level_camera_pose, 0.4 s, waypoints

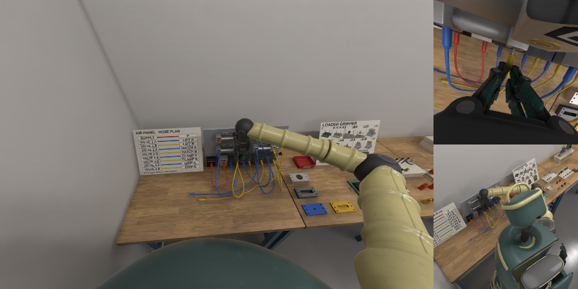R 124 624 561, -1 99 11, 100 0 7, 12. Head 6 43. Camera 810, 0 68 73, 100 0 0
R531656390499599511600500507012 E500500

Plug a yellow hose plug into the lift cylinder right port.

R531656391499599511600500507000 E499500
